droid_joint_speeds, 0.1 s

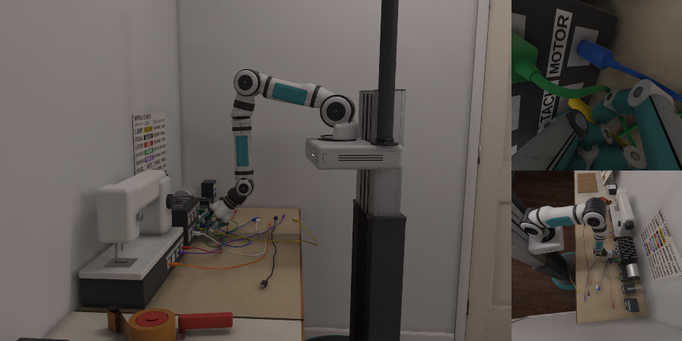R joints 17 66 116 -10 -45 -144, 572 -127 35, 67 -8 -74, -52 66 -54, 23, tips 0 24 113, 6 -2 132, -15 -18 81, -6 9 135, -27 -8 147. Torso joints 814. Base. Camera 384 1657 561, -1 -99 -15, -100 1 0

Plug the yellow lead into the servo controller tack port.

[0.24, 0.09, -0.14, -0.79, -0.12, -0.03, 0.95, 0.000, 0.000, 0.000, 0.000, 0.000, 0.000, 0.000, 0.000, 0.000, 0.000, 0.000, 0.000, 0.000, 0.000, 0.000, 0.000, 0.000, 0.000, 0.00]
